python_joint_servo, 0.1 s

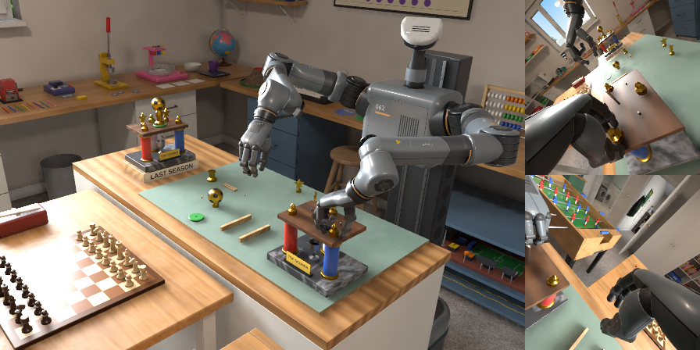R joints 97 66 -86 105 78 -58 52, 655 -108 252, 0 0 -100, 97 25 0, 30, tips 17 24 124, 26 70 124, 6 70 124, -13 40 67. L joints 81 62 -71 78 125 -66 -53, 649 178 176, 1 -1 -100, -18 98 -1, 30, tips 17 -23 124, 26 -70 124, 6 -70 125, -13 -40 67. Torso joints 559. Base. Camera 1521 832 799, -63 -66 -40, -73 68 2
right.servo_j([1.691, 1.144, -1.502, 1.829, 1.353, -1.004, 0.916])
right.gripper.move(0.030)
right.move_thumb(0.017, 0.024, 0.124)
right.move_index(0.026, 0.070, 0.124)
right.move_middle(0.006, 0.070, 0.124)
right.move_ring(-0.013, 0.040, 0.067)
left.servo_j([1.413, 1.081, -1.246, 1.364, 2.176, -1.155, -0.920])
left.gripper.move(0.030)
left.move_thumb(0.017, -0.023, 0.124)
left.move_index(0.026, -0.070, 0.124)
left.move_middle(0.006, -0.070, 0.125)
left.move_ring(-0.013, -0.040, 0.067)
torso.move(0.559)
base.move(0.000, 0.000, 0.000)

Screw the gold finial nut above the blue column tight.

right.servo_j([1.692, 1.142, -1.502, 1.827, 1.352, -1.005, 0.916])
left.servo_j([1.453, 1.229, -1.373, 1.643, 1.969, -0.847, -0.390])
left.move_thumb(0.018, -0.024, 0.124)
left.move_index(0.025, -0.070, 0.124)
left.move_ring(-0.013, -0.040, 0.066)
